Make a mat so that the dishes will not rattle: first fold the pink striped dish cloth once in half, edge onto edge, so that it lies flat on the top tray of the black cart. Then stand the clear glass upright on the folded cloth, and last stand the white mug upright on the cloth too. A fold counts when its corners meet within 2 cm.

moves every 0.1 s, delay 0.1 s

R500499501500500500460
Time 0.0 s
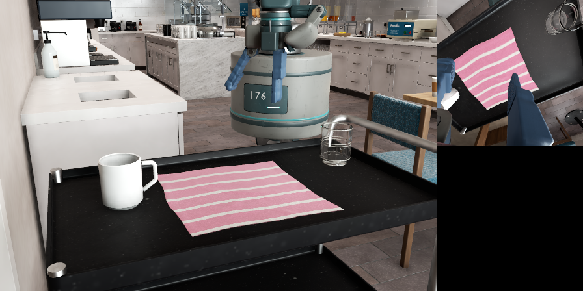C518 R533548469500600500591500458090e543416537

R494501501
R485505501499500499500
R472511501499500498500
R460515501499501498500
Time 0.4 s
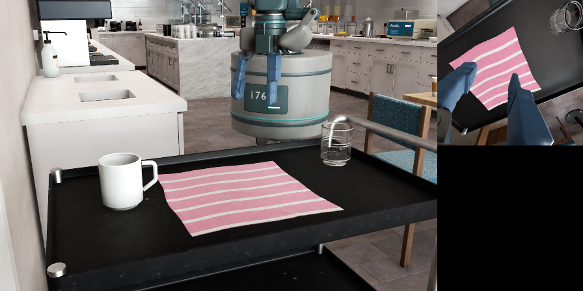C518 R527551469501600499591498458050e539418535

R452519501499501497500
R447521501498501497500
R444523501498501497500
R444523501498501497500
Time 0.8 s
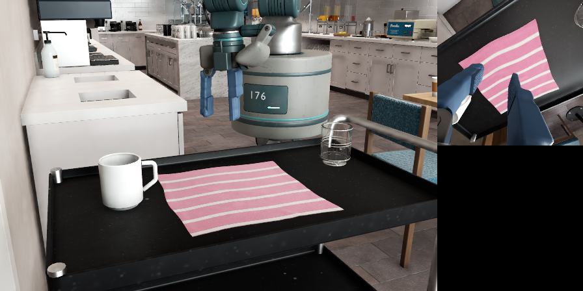C518 R505560469506600498590493457050e525426532

R447525501498500498500
R452529501498500499500
R461534501499501499500
R471538500
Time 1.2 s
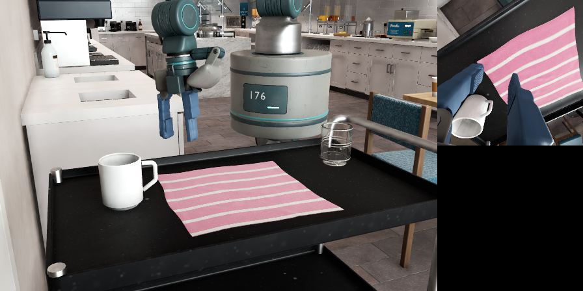C518 R484573469510599496589489456050e510439529

R481536500
R489528500
R494516501
hold
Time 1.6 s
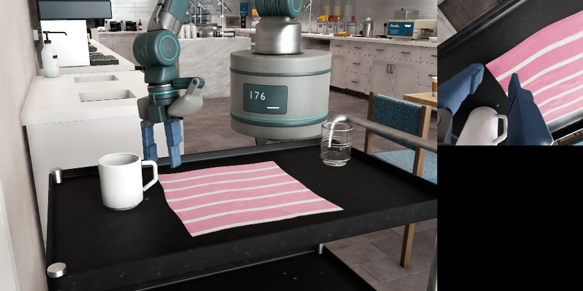C518 R478585469510599496589489456050e505448526

hold
hold
hold
hold
hold
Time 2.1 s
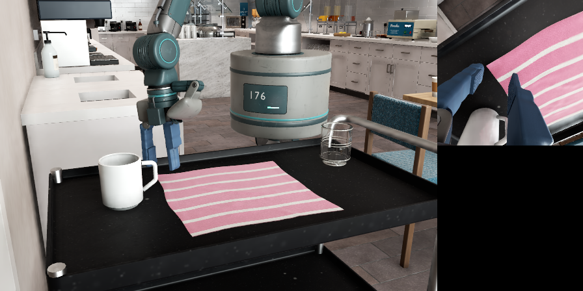C518 R477586469510599495589489456050e504450526

R502498501
hold
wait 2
R504503502
R510509504500499500500
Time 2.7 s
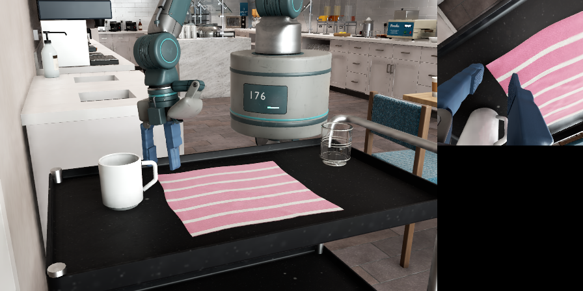C518 R478586469510599495589489456050e504449526

R511514504
R507516502
R503513501
R501507501
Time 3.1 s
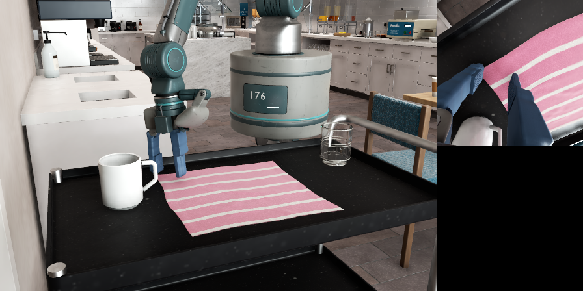C518 R481592470510599496590489457050e505452524

R500503501
hold
hold
R501502501499500499460
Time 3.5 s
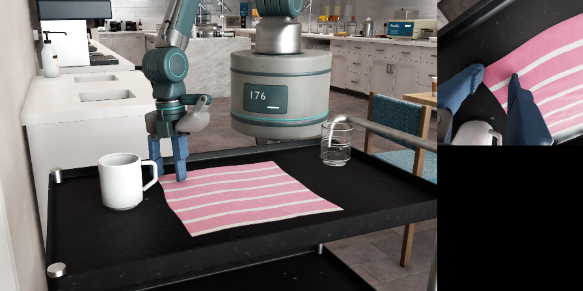C518 R481593470509600496590490457050e505453523

R501502501499500499460
R501502501500500498460
R502502501500499498460
R502501502500499499470
